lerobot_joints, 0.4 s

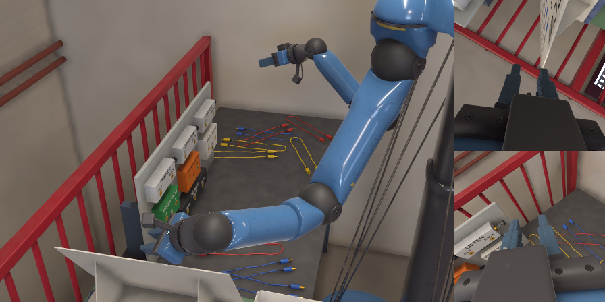R joints 23 -7 136 1 -64 9, 510 -393 428, 84 -34 -42, -43 -89 -15, 28. L joints 56 34 80 55 -96 142, 548 586 400, 75 -34 -56, 13 92 -38, 28. Torso joints 831. Base. Camera 135 1353 1157, 25 -81 -53, -96 -27 -3
{"right_j1.pos": 23.1, "right_j2.pos": -6.8, "right_j3.pos": 136.0, "right_j4.pos": 1.2, "right_j5.pos": -64.1, "right_j6.pos": 8.7, "right_grip.pos": 30, "left_j1.pos": 56.0, "left_j2.pos": 33.6, "left_j3.pos": 80.0, "left_j4.pos": 54.8, "left_j5.pos": -95.7, "left_j6.pos": 142.0, "left_grip.pos": 30, "t1.pos": 830.7, "forward.pos": 0.0, "left.pos": 0.0, "turn_left.pos": 0.0}

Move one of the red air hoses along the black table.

{"right_j1.pos": 12.1, "right_j2.pos": -5.8, "right_j3.pos": 127.7, "right_j4.pos": 3.9, "right_j5.pos": -66.0, "right_j6.pos": 26.2, "right_grip.pos": 30, "left_j1.pos": 51.3, "left_j2.pos": 26.9, "left_j3.pos": 90.5, "left_j4.pos": 46.3, "left_j5.pos": -95.9, "left_j6.pos": 114.5, "left_grip.pos": 30, "t1.pos": 830.6, "forward.pos": 0.0, "left.pos": -0.1, "turn_left.pos": 0.0}
